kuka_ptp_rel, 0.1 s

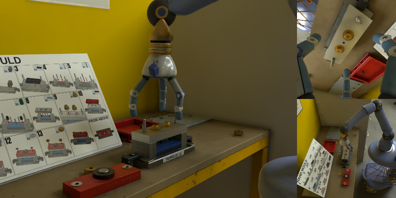R joints 11 25 48 100 -20 64 40, 458 202 121, 1 1 -100, 100 7 1, 115, tips 0 -65 147, 57 34 147, -57 34 147. Torso joints 444. Base. Camera -137 834 295, 70 -70 -16, -71 -71 1

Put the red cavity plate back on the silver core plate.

PTP_REL {A1 -0.88, A2 -0.27, A3 0.13, A4 -1.51, A5 0.38, A6 1.63, A7 0.39}
GRIP(113.7)
SET_index({index_x -1.5, index_y -0.9, index_z 0.0})
SET_middle({middle_x 1.3, middle_y -0.9, middle_z 0.0})
